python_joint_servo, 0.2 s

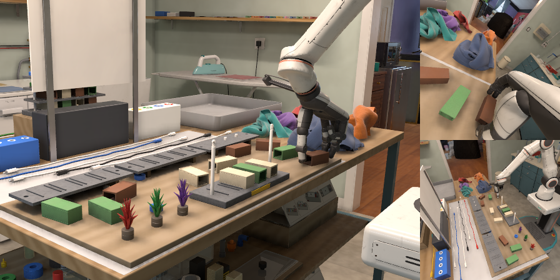R joints 17 17 118 -65 63 102, 489 -273 891, 0 0 -100, -24 -97 0, 90, tips 21 11 177, 34 122 178, 9 122 178, -14 57 94, -31 56 84. Torso joints 499. Base. Camera -74 975 1233, 59 -78 -23, -79 -61 3
arm.servo_j([0.303, 0.301, 2.057, -1.143, 1.094, 1.788])
arm.gripper.move(0.090)
arm.move_thumb(0.021, 0.011, 0.177)
arm.move_index(0.034, 0.122, 0.178)
arm.move_middle(0.009, 0.122, 0.178)
arm.move_ring(-0.014, 0.057, 0.094)
arm.move_little(-0.031, 0.056, 0.084)
torso.move(0.499)
base.move(0.000, 0.000, 0.000)

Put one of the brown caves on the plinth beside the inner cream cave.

arm.servo_j([0.303, 0.311, 2.061, -1.148, 1.082, 1.808])
arm.move_thumb(0.021, 0.010, 0.177)
arm.move_index(0.034, 0.123, 0.178)
arm.move_little(-0.030, 0.056, 0.084)
